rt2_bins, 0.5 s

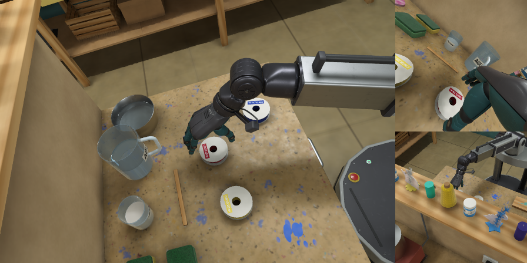R 774 -167 59, 0 0 -100, 100 0 0, 93, tips 15 -10 122, 21 103 119, 3 104 123, -13 106 119, -28 101 99. Camera 764 204 712, 5 -54 -84, -96 20 -18

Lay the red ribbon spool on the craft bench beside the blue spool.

0 126 130 102 128 128 128 0 128 128 128 128 128 128 128 128 128 128 128 128 128 128 128
